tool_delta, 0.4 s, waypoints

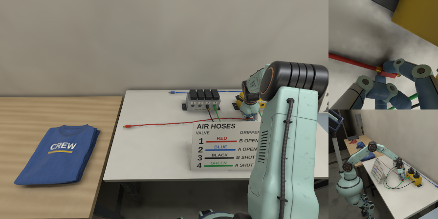R 506 657 523, 34 94 -3, 93 -34 -11, 19, tips 0 28 100, 12 2 142, -12 1 142. Base. Camera 670, 0 74 67, 100 0 0

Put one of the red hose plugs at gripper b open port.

R473588382490520450485t500500500i483499491m516499491 B500500500
